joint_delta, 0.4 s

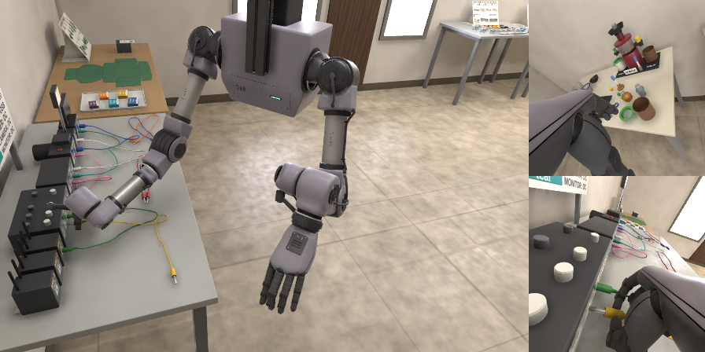R joints 30 3 47 -33 -99 148, 493 -428 32, 16 -25 -95, -80 -60 2, 2, tips 16 34 108, 22 56 110, 5 45 62, -12 44 55, -28 40 50. L joints 19 13 118 13 -99 6, 522 322 262, 0 0 -100, -100 0 0, 96, tips 15 12 123, 26 -106 124, 5 -106 125, -16 -106 122, -40 -102 103. Torso joints 587. Base. Camera 1006 508 897, -73 -37 -57, -49 87 6

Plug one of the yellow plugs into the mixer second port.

R511505483503507500498t503509496i500492496m500500500r500500500l500500500 L501499499499500499500t500500500i500500500m500500500l500500500 B500500500
